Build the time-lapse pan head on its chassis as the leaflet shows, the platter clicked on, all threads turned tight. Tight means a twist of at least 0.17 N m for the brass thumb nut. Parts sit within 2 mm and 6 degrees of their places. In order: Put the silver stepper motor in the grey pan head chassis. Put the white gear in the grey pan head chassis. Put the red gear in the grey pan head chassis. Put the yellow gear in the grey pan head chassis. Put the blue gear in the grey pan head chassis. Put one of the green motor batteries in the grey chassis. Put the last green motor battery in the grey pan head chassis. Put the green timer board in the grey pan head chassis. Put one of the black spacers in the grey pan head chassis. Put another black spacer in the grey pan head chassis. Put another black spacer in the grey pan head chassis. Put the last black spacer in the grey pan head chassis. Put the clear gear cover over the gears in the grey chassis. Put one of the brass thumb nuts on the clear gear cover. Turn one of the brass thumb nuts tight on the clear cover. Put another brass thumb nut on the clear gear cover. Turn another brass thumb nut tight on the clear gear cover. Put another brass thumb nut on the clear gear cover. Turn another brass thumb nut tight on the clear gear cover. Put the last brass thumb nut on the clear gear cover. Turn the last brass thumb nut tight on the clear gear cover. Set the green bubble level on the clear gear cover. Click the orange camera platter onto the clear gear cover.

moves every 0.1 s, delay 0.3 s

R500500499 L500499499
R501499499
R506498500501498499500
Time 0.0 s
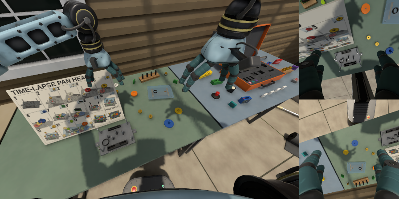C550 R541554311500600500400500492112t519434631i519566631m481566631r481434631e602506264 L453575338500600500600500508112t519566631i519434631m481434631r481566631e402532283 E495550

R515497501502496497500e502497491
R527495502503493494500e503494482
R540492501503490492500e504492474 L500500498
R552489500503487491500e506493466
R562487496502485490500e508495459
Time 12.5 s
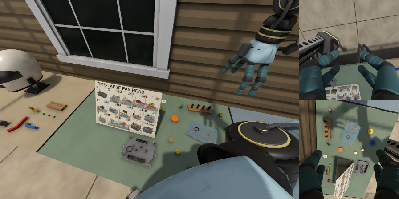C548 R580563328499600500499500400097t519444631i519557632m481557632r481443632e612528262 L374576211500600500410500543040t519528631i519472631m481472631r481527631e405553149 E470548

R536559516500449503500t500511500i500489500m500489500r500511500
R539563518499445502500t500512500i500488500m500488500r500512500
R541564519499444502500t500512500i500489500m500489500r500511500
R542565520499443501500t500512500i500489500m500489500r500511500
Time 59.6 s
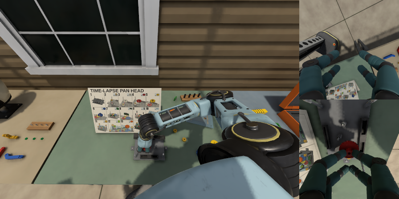C548 R490648299486599500499500400009t519488631i519513631m481507629r481493629e571585319 L374576211500600500410500543040t519528631i519472631m481472631r481527631e405553149 E470548

hold
hold
hold
hold
R502500500
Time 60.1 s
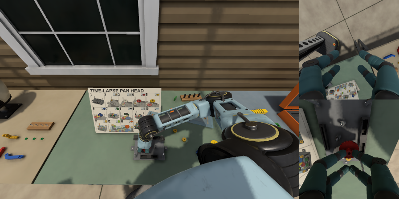C548 R490649299486599500499500400009t519488631i519513631m481507629r481493629e571585319 L374576211500600500410500543040t519528631i519472631m481472631r481527631e405553149 E470548

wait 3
R501500501
R501501502
R500503503
R500504503
R500506502
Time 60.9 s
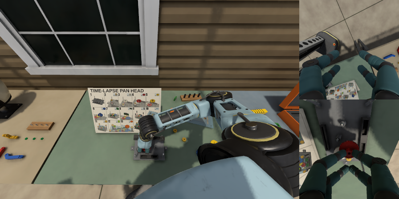C548 R490649299486599500499500400009t519488631i519513631m481507629r481493629e571585319 L374576211500600500410500543040t519528631i519472631m481472631r481527631e405553149 E470548

R501508501
R501508500
R502508500
hold
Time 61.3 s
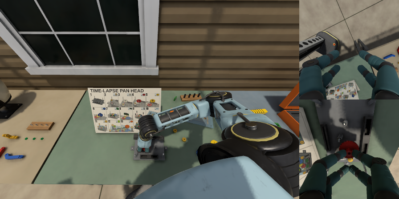C548 R490652300486599500499500400009t519488631i519513631m481507629r481493629e571586319 L374576211500600500410500543040t519528631i519472631m481472631r481527631e405553149 E470548

hold
hold
hold
Rt500504499i500493498r500502500
